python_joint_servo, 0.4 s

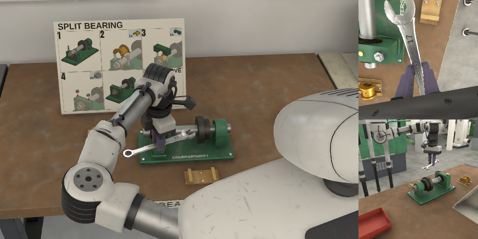R joints -58 100 87 106 -101 -90 38, 724 39 1016, 0 0 -100, -100 -7 0, 17. Torso joints 688. Camera -80 343 1908, 67 -30 -68, -39 -92 3
arm.servo_j([-1.015, 1.752, 1.524, 1.846, -1.757, -1.569, 0.667])
arm.gripper.move(0.017)
torso.move(0.688)

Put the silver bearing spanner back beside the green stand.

arm.servo_j([-1.002, 1.733, 1.513, 1.945, -1.746, -1.561, 0.769])
arm.gripper.move(0.000)
torso.move(0.690)
